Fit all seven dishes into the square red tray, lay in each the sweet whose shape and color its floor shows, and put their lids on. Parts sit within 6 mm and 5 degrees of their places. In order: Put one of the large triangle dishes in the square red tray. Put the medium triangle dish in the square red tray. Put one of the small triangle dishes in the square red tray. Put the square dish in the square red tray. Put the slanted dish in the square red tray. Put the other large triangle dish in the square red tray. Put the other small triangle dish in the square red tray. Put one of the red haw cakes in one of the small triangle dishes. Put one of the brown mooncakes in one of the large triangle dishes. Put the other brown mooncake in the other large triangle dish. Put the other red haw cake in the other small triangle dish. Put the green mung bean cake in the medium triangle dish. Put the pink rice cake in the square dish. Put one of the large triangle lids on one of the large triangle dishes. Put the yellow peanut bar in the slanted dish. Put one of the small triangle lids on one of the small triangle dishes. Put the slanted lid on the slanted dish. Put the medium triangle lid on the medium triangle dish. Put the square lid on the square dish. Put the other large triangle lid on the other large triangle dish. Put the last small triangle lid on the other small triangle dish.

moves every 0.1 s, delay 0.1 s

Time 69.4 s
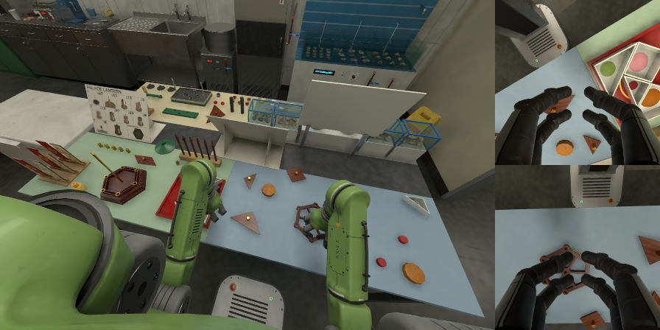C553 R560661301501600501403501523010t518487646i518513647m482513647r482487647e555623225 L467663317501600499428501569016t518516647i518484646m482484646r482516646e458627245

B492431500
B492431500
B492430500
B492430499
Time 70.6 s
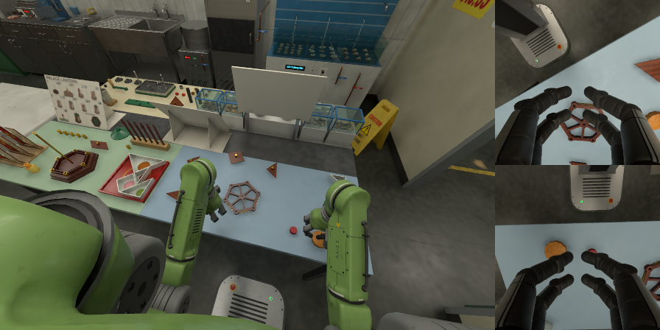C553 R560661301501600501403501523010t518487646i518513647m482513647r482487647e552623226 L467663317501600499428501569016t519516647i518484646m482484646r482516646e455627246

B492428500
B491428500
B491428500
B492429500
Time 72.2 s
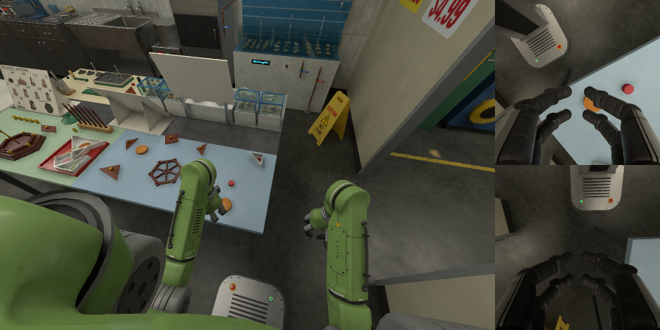C553 R560661301501600501403501523010t518487646i518513647m482513647r482487647e554623225 L467663317501600499428501569016t518516647i518484646m482484646r482516646e457627245

B494449500
B494451500
B495454500
B495457500
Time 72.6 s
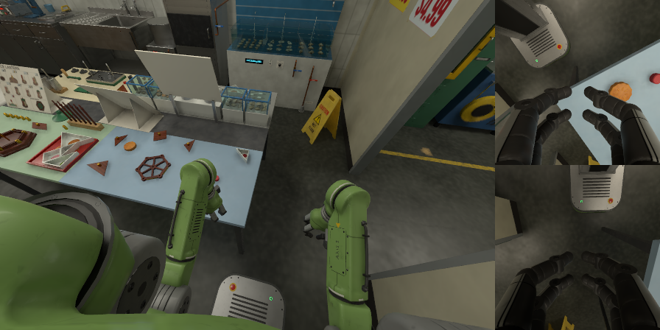C553 R560661301501600502403501523010t518487646i518513647m482513647r482487647e553623226 L467663317501600499428501569016t518516647i518484646m482484646r482516646e456627246

B495459500
B495461500
B496463500
B496467500
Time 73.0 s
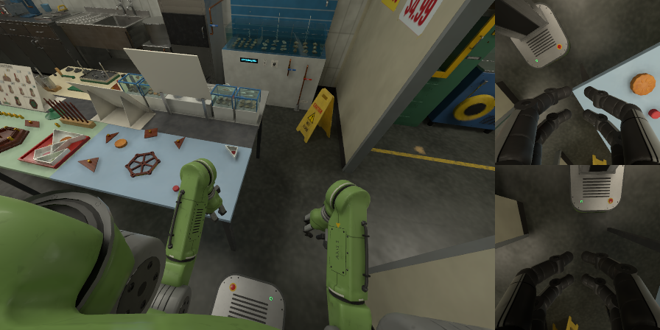C553 R560661301501600501403501523010t518487646i518513647m482513647r482487647e551623226 L467663317501600499428501569016t518516647i518484646m482484646r482516646e454627246

B496469500
B496472500
B497475500
B498478499
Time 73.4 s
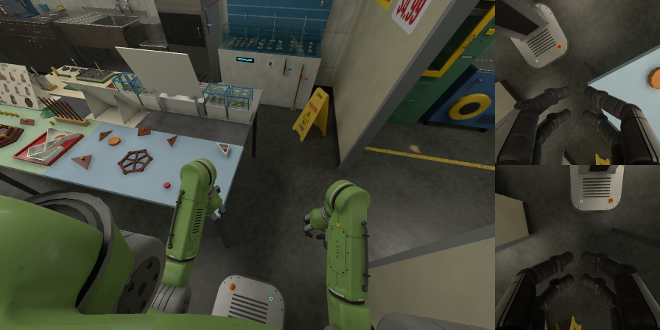C553 R560661301501600502403501523010t518487646i518513647m482513647r482487647e552623226 L467663317501600499428501569016t518516647i518484646m482484646r482516646e455627246

B498481499
B498484500
B498486500
B499489500
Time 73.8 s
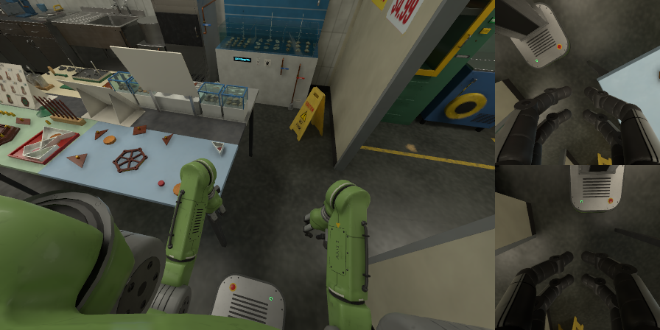C553 R560661301501600501403501523010t518487646i518513647m482513647r482487647e552623226 L467663317501600499428501569016t518516647i518484646m482484646r482516646e455627246

B499493500
B499496500
B500498500
B503499500
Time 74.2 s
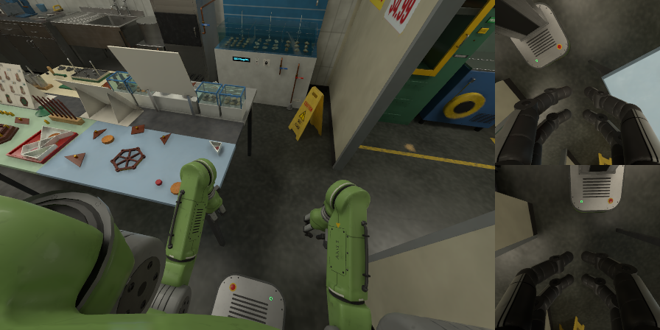C553 R560661301501600502403501523010t518487646i518513647m482513647r482487647e551623226 L467663317501600499428501569016t518516647i518484646m482484646r482516646e454627246

B507500500
B511499500
B515498500
B519497500
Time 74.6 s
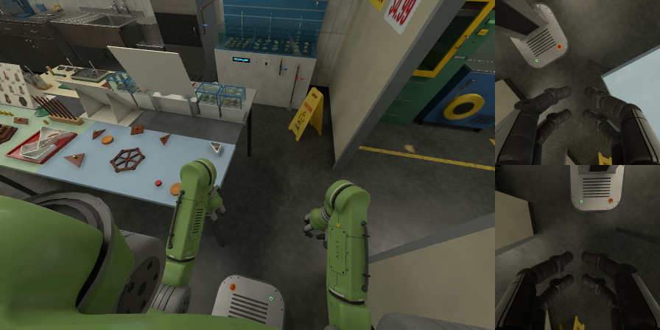C552 R561661301501600502403501523010t518487646i518513647m482513647r482487647e553623228 L467663317501600499428501569016t518516647i518484646m482484646r482516646e456628248

B523497500
B527496500
B531496500
B535496501
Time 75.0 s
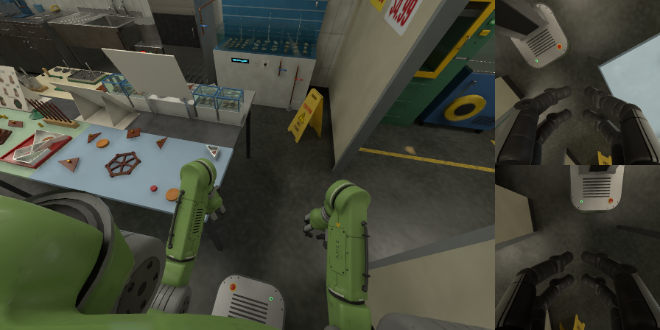C553 R560661301501600502403501523010t518487646i518513647m482513647r482487647e552623228 L467663317501600499428501569016t519516647i518484646m482484646r482516646e455628248

B539495501
B542494500
B545494500
B548494500
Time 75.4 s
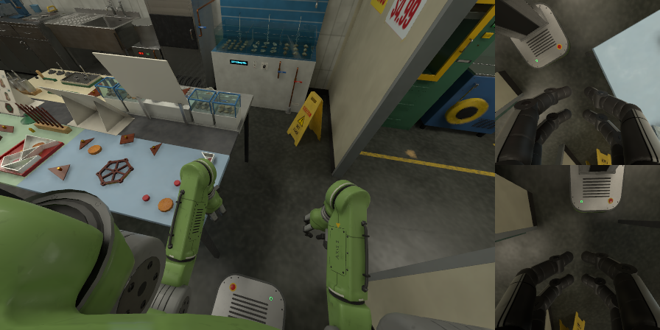C553 R561661301501600502403501523010t518487646i518513647m482513647r482487647e553623229 L467663317501600499428501569016t519516647i518484646m482484646r482516646e456628249

B551493500
B554493500
B557493500
B559493500
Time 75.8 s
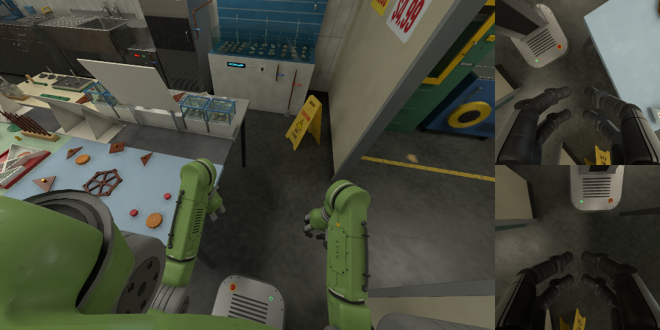C553 R560661301501600502403501523010t518487646i518513647m482513647r482487647e552623227 L467663317501600499428501569016t518516647i518484646m482484646r482516646e455628247

B561492500
B562492500
B564491500
B565491501
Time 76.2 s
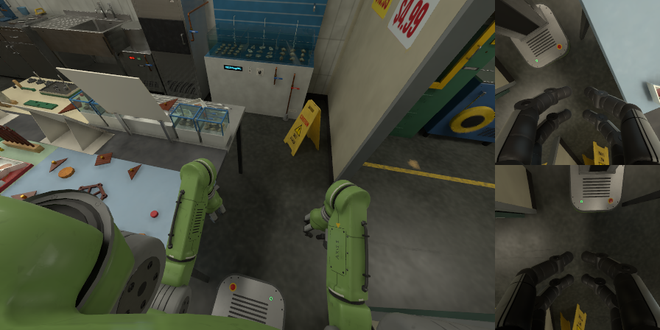C553 R560661301501600502403501523010t518487646i518513647m482513647r482487647e553623229 L467663317501600499428501569016t519516647i518484646m482484646r482516646e456627250

B566491501
B567492500
B568491500
B568491500
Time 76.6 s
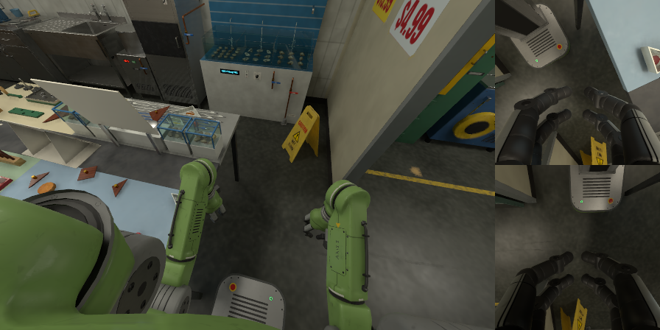C553 R560661301501600502403501523010t518487646i518513647m482513647r482487647e553623230 L467663317501600499428501569016t518516647i518484646m482484646r482516646e456627250

B568491500
B568491500
B568491500
B567492500
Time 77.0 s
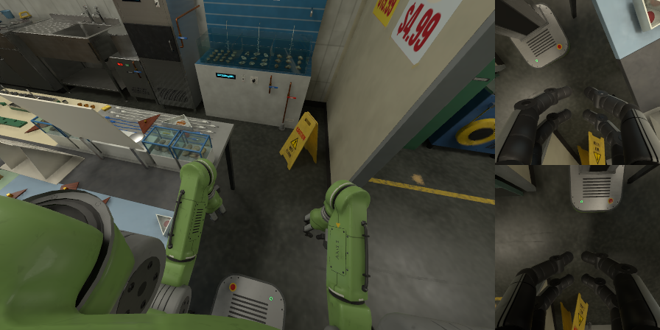C553 R560661301501600501403501523010t518487646i518513647m482513647r482487647e553623230 L467663317501600499428501569016t518516647i518484646m482484646r482516646e456627250

B565492500
B564492501
B563492501
B561492500
